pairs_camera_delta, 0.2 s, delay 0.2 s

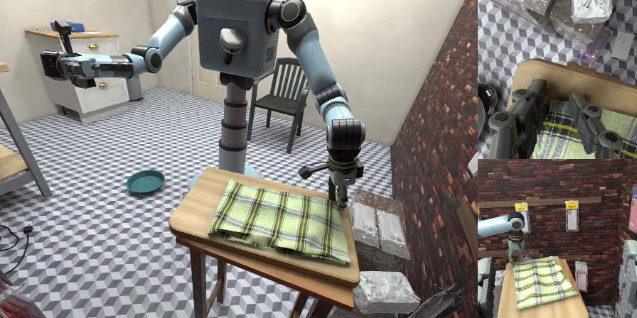R -299 -204 528, 87 24 -42, -49 45 -75, 104. L 283 124 644, 20 79 59, -5 61 -79, 23. Camera 1174, 7 -84 -54

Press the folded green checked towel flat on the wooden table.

R: position x=+0 y=+0 z=+0 | L: position x=+1 y=+2 z=-2 rotation rx=+1.2 ry=+2.1 rz=+1.9 grip=-5
